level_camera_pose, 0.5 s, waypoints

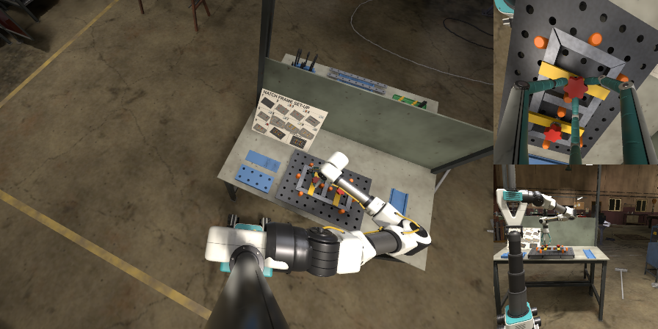R 404 1117 331, 1 100 0, 52 -1 86, 39, tips 0 -25 198, 22 14 198, -23 12 198. Base. Camera 2044, -1 93 36, 100 1 0
R601779333501600500552499586039t500500500i500500500m500500500 B500500500

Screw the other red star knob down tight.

R601779333501600500600499500024t500515496i478489493m521489493 B500499500
